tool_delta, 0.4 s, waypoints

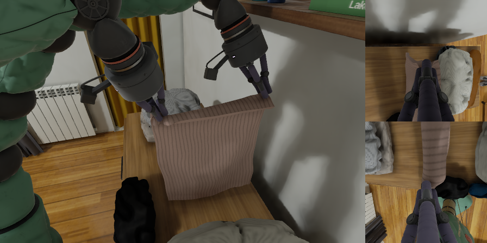R -57 228 344, 21 91 36, 70 12 -71, 6. L 189 218 410, 50 85 -14, 56 -44 -70, 7. Camera 645, -2 59 81, 100 3 0

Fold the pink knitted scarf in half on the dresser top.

R500500500500500500499 L500500500500500500499
